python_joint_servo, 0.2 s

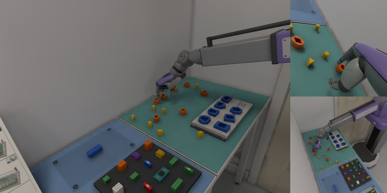R joints 3 74 237 30 -47 -52, 822 36 805, -1 0 -100, 83 55 0, 22, tips 15 18 122, 15 74 123, 6 36 86, -9 31 78, -18 32 70. Torso joints 706. Base. Camera 280 704 1272, 63 -62 -47, -72 -69 -6
arm.servo_j([0.057, 1.289, 0.237, 0.518, -0.823, -0.908])
arm.gripper.move(0.022)
arm.move_thumb(0.015, 0.018, 0.122)
arm.move_index(0.015, 0.074, 0.123)
arm.move_middle(0.006, 0.036, 0.086)
arm.move_ring(-0.009, 0.031, 0.078)
arm.move_little(-0.018, 0.032, 0.070)
torso.move(0.706)
base.move(0.000, 0.000, 0.000)

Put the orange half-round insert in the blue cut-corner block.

arm.servo_j([0.042, 1.294, 0.271, 0.439, -0.761, -0.745])
arm.gripper.move(0.024)
arm.move_index(0.015, 0.078, 0.123)
arm.move_little(-0.018, 0.032, 0.071)
